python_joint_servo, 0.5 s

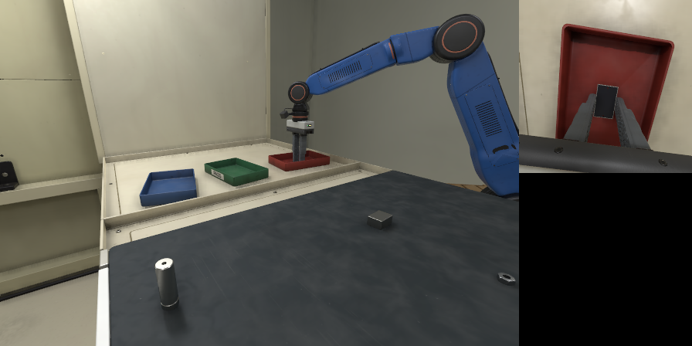R joints 99 21 91 0 68 -49, 161 -777 701, 1 0 -100, -77 -64 -1, 34. Camera 1192 -684 970, -92 -24 -30, -25 97 -2
arm.servo_j([1.728, 0.363, 1.592, 0.008, 1.188, -0.857])
arm.gripper.move(0.034)

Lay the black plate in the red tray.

arm.servo_j([1.728, 0.365, 1.594, 0.006, 1.186, -0.856])
arm.gripper.move(0.056)
